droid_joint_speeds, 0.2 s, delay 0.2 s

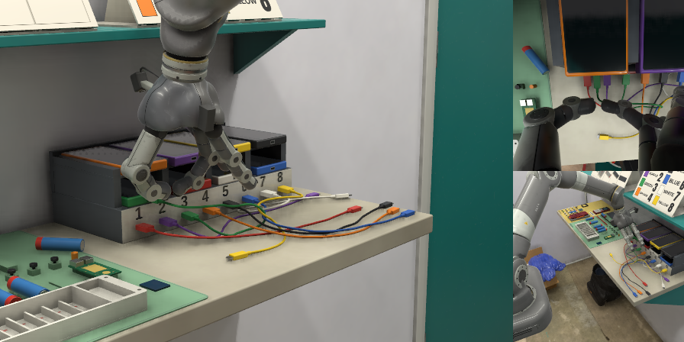R joints -56 57 -37 74 -137 -56 -55, 684 368 71, 25 -4 -97, -3 -100 3, 7, tips 0 -17 158, 30 124 158, 0 14 160, -30 120 161. Torso joints 780. Camera -204 1060 352, 70 -68 -22, -70 -72 -1

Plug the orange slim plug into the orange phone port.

[-0.17, -0.11, -0.38, 0.48, 0.06, -0.03, 0.81, 0.94, 0.000, 0.000, 0.000, 0.000, 0.000, 0.000, 0.000, 0.000, 0.000, 0.000, 0.005, -0.005, 0.000]
